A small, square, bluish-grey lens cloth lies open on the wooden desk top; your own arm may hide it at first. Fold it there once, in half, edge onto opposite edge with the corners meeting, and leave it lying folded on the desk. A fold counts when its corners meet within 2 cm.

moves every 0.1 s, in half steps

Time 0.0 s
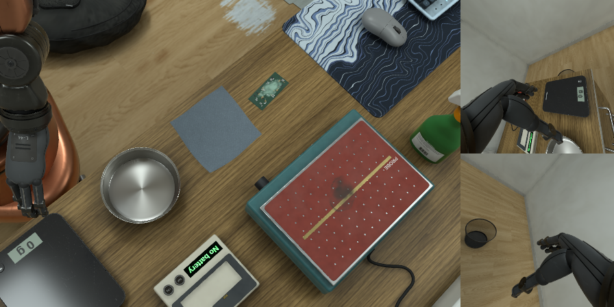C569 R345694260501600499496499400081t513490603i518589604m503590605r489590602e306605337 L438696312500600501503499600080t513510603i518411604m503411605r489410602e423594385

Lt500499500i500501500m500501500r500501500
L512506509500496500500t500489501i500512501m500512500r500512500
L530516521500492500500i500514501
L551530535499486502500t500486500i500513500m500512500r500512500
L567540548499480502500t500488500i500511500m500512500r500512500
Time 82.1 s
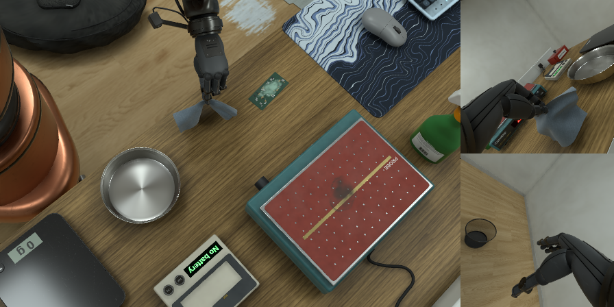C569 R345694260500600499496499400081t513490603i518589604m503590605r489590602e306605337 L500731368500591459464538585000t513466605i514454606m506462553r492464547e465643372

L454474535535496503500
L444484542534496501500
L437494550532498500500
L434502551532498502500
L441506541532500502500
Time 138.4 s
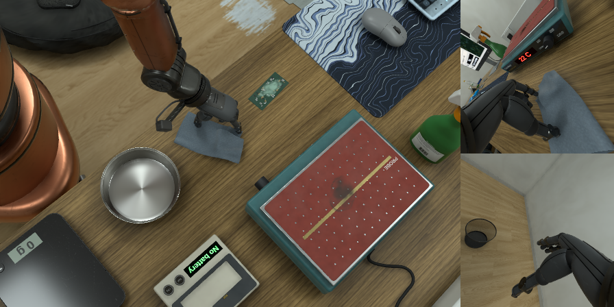C569 R344694260501600499496499400081t513490603i518589604m503590605r489590602e306605337 L508753361500600500401500513049t513503604i513420606m505463562r492466555e461634370

Lt501500500
L497508501t502500500
Lt503501500
Li501503501
Li501504501
Lt502500500
hold
hold
Li500504501
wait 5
Li500503500
hold
Li500502500
hold
Li501502501
Li501503501
hold
hold
hold
Li500502500
hold
Li500501500
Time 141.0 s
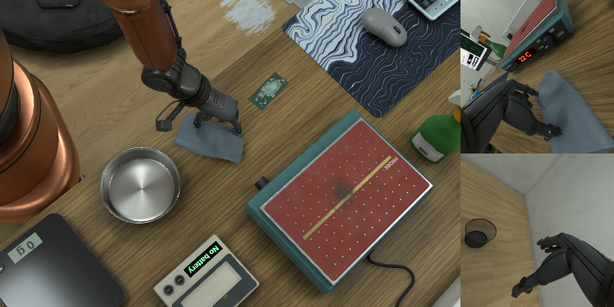C569 R344694260501600499496499400081t513490603i518589604m503590605r489590602e306605337 L508753361500600500401500513050t515504604i513420606m505463562r492466555e461634370

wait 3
Li500502501
hold
hold
Li501501500
Li501500500
Li501498499
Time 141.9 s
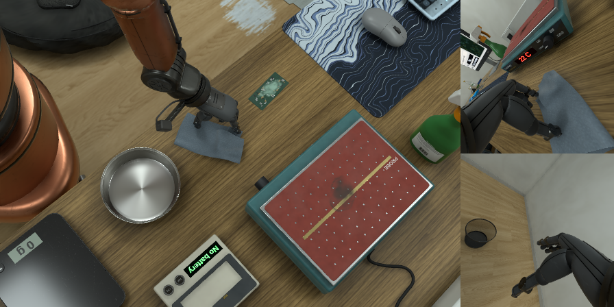C569 R344694260501600499496499400081t513490603i518589604m503590605r489590602e306605337 L508753361500600500401500513049t515504604i513421607m505463562r492466555e461634370

Li501496499
Li500495498
Li500493498
Li500492498
Li500492497
Lt501502499i500490496
L500506500i500492497
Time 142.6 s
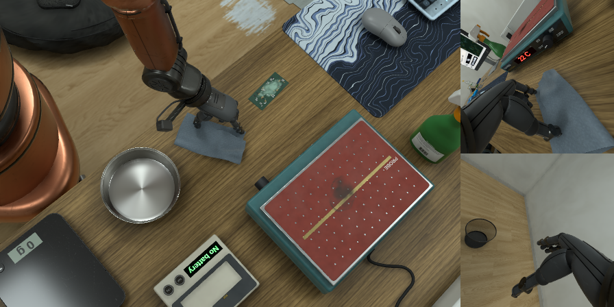C569 R344694260501600499496499400081t513490603i518589604m503590605r489590602e306605337 L508754361499600500401499513054t515504603i513413605m505463562r492466555e461634370

L503506499i500492497
L504504500t502501500
L504504500t501500500
L504504500i500501500
L504504500i500504501
